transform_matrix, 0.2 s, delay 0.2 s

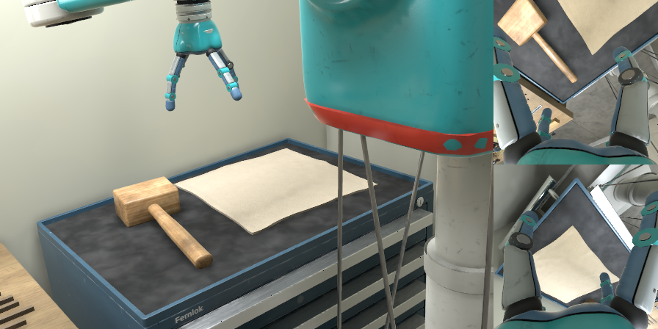R 352 -227 165, 0 0 -100, -3 100 0, 123, tips 0 -69 124, 96 0 109, 0 68 125, -96 0 109. L 446 132 266, 0 0 -100, 3 -100 0, 122, tips 0 68 124, 96 0 109, 0 -67 125, -96 0 109. Camera -422 675 516, 76 -55 -35, -61 -79 -8
right matrix: -0.999 -0.034 -0.002 0.352 -0.034 0.999 -0.001 -0.227 0.002 -0.001 -1.000 0.165; gripper: 0.123; thumb: 0.000 -0.069 0.124; index: 0.096 0.000 0.109; middle: 0.000 0.068 0.125; ring: -0.096 0.000 0.109
left matrix: 0.999 0.035 -0.003 0.446 0.035 -0.999 0.000 0.132 -0.003 0.000 -1.000 0.266; gripper: 0.122; thumb: 0.000 0.068 0.124; index: 0.096 0.000 0.109; middle: 0.000 -0.067 0.125; ring: -0.096 0.000 0.109

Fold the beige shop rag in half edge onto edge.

right matrix: -0.962 -0.272 0.003 0.366 -0.272 0.962 -0.001 -0.204 -0.003 -0.002 -1.000 0.122; gripper: 0.119; thumb: 0.000 -0.065 0.123; index: 0.096 0.000 0.108; middle: 0.000 0.067 0.123; ring: -0.097 0.000 0.108
left matrix: 0.962 0.273 -0.003 0.439 0.273 -0.962 -0.001 0.121 -0.004 0.000 -1.000 0.231; gripper: 0.117; thumb: 0.000 0.065 0.123; index: 0.096 0.000 0.108; middle: 0.000 -0.065 0.123; ring: -0.096 0.000 0.108
